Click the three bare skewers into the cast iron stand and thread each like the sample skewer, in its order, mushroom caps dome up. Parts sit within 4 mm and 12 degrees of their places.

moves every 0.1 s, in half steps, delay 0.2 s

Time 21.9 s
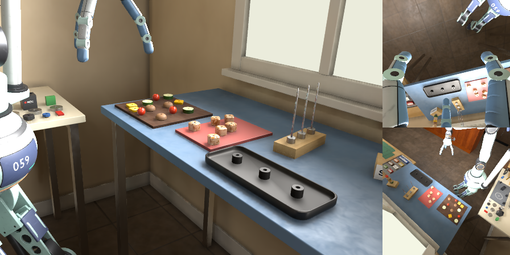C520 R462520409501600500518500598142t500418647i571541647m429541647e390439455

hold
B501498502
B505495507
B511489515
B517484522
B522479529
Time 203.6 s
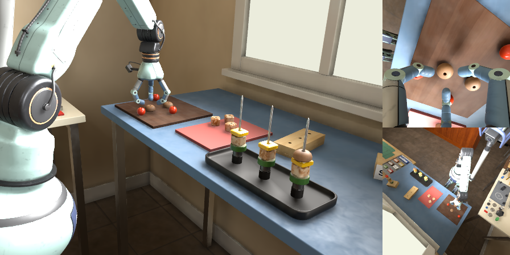C520 R466589551499600500581501558050t500467633i528516633m471516634e443481480

R498516499
R500510500
hold
hold
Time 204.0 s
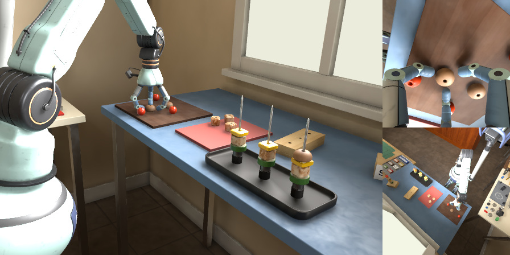C520 R466594551500600500581501559050t500467633i528516633m471516634e444483483

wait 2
Rt500505499i495498499m504498499
hold
Rm504498499
Ri496498500m505497500
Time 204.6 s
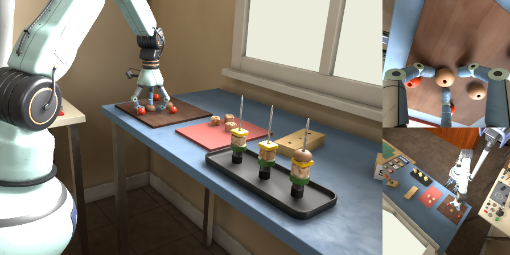C520 R466594551500600500581500559046t500469633i527515633m473516633e444483483

Rt500503500i496498500
Rt500506500i496498500m504497500
Rt500505500i496498500m505497500
Rt500501500i496498500m502499500
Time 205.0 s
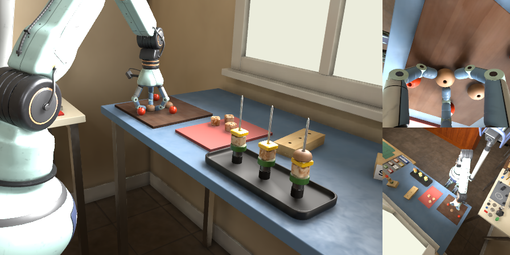C520 R466594551500600500581500559036t500473633i522513632m478513633e444483483

Ri499499499m502499498
Rt500502498i496497497m505497496
Rt500505497i493496495m508495495
Rt500504498i495497497m506496497
hold
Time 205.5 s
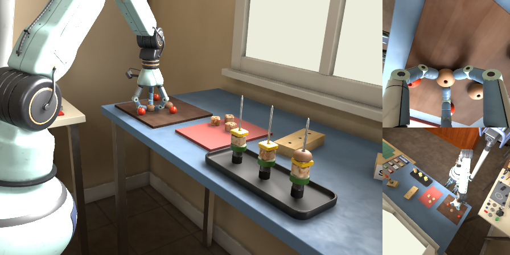C520 R466594551500600500581500559031t500475632i520511632m480512632e444483483

R502484496m506497497
R507456490
R520442472
R540444444
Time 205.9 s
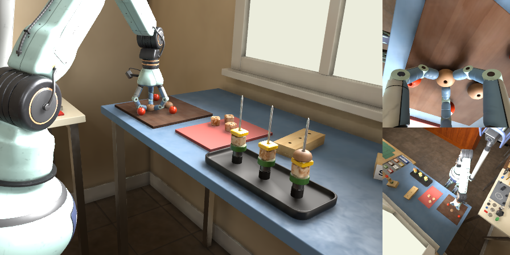C520 R466592551500600500581501559031t500476632i519511632m480511632e443481480

R553452423
R558456417
R558460417t500504498i494496497
R556460416t500505497i493496496m507496496
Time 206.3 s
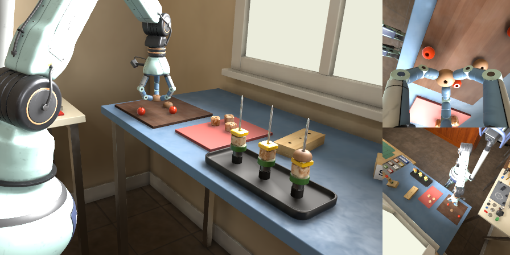C520 R475580538500600500581500559031t500476632i519511632m480511632e444473467

R556460416t500506497i493495496m508496496
R558460417
R558460417
R560458418
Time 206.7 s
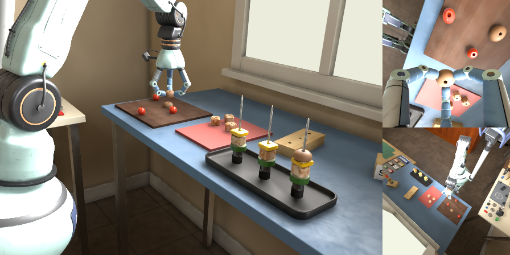C520 R486572521500600501581500559030t500476632i519511632m480511632e443469458

R558458417
R558460417
R560460418
R560460418
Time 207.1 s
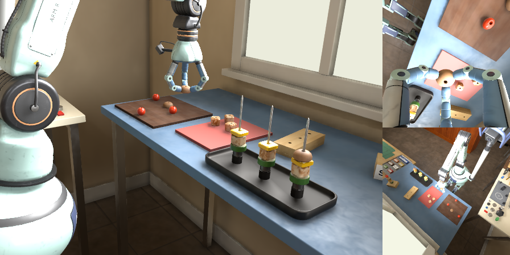C520 R501562501499600501581500559030t500476632i519511632m480511632e441465447

R558460417
R558460417
R558462417
R561464416
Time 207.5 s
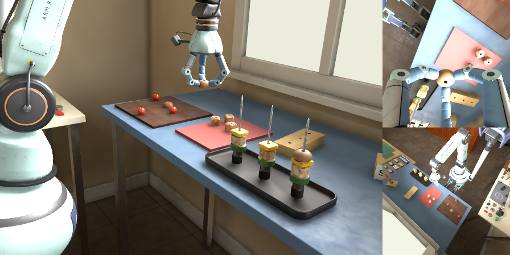C520 R512554485499600501581500559030t500476632i519511632m480511632e441464443

R562470414
R562478412
R562484412
R563490411
